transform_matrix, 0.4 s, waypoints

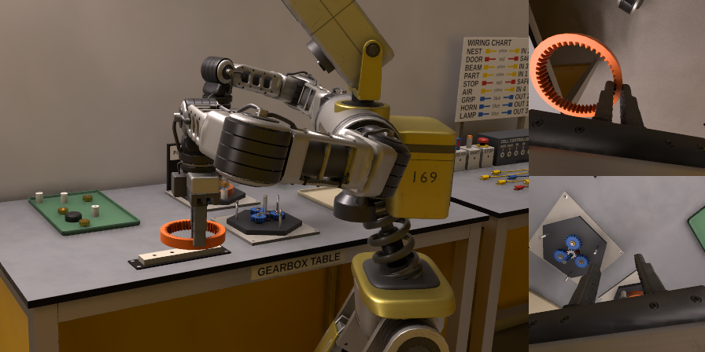R 321 -329 1020, 0 0 -100, 100 1 0, 50. L 332 158 996, 0 0 -100, -24 97 0, 11. Base. Camera 267 1328 1409, -4 -97 -25, -100 3 4
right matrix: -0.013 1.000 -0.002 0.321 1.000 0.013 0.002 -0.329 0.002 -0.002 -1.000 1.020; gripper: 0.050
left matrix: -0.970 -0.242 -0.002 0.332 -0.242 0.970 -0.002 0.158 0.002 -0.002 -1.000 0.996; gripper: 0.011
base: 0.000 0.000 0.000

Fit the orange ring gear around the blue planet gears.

right matrix: -0.013 1.000 0.000 0.319 1.000 0.013 0.004 -0.331 0.004 0.000 -1.000 1.020
left matrix: -0.970 -0.242 -0.001 0.332 -0.242 0.970 -0.002 0.157 0.002 -0.002 -1.000 0.996; gripper: 0.000
base: 0.004 0.000 -0.018
